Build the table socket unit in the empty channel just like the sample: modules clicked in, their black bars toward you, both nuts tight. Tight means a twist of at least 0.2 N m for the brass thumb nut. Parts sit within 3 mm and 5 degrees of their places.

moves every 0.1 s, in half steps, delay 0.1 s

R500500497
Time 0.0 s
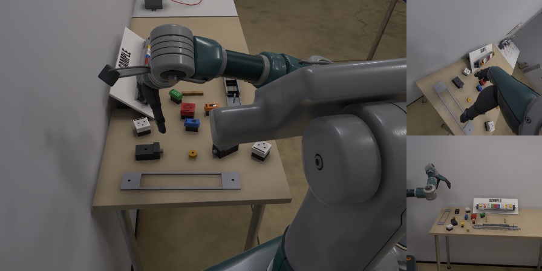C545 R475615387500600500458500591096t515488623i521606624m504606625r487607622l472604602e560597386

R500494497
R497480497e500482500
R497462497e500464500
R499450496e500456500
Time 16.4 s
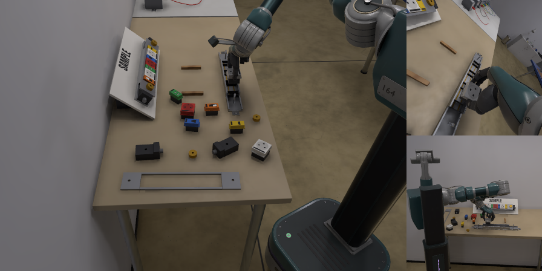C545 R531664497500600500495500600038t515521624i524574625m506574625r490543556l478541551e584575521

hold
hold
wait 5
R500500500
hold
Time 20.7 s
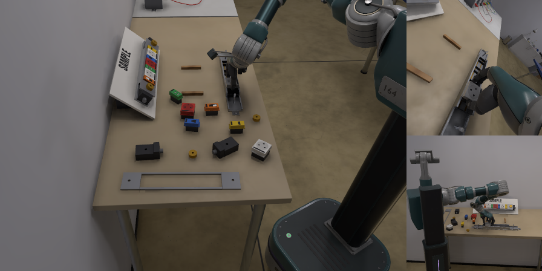C545 R529674497499600501494499600039t514520624i523574625m506574625r490543556l478541551e577578520

Rt500499500i500502500m500502500
R503500497t500499500i500502500m500502500e507504504
R503494497t501496500i500504500m500504500
R501484499t501493500i500507500m500506500r500499502l501498503
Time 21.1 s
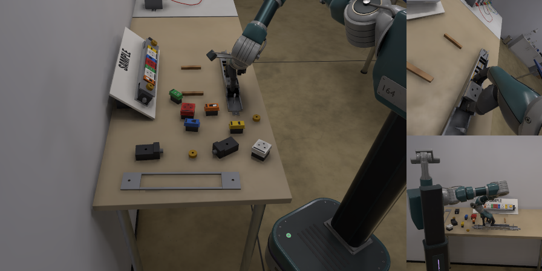C545 R529675497500600501494499600044t514517624i524576625m506576625r490543556l478541551e577579520

R500474497t501495500i500505500r500498506l500498505
R493464487t500498500i500502500m500502500r500499504l500499504
R481460474r500497504l500500502
R464468454r500498504l500500502
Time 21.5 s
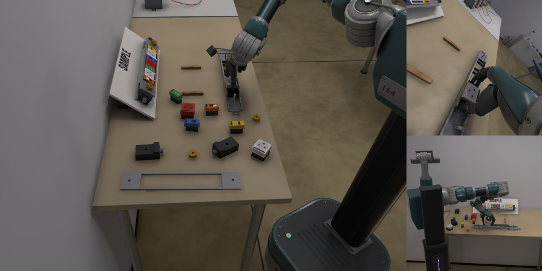C545 R529669496499600501494499600055t515512624i524582625m506582625r490541561l478539555e579578520

R448480434500498500500
R432490415
R423494402r500501502l501500502
R419498398
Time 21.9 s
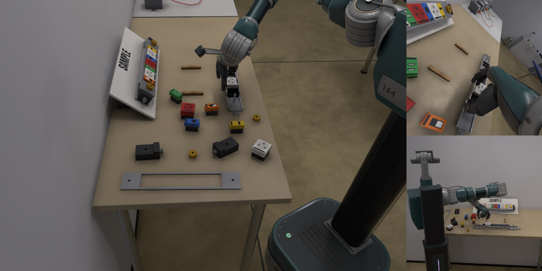C545 R518665483499600501493499600055t515512624i524582625m506581625r490539564l478539557e567584516

R419502401500498500500
R420504402l500500501e411538425
R424502401e418528421
R424498401
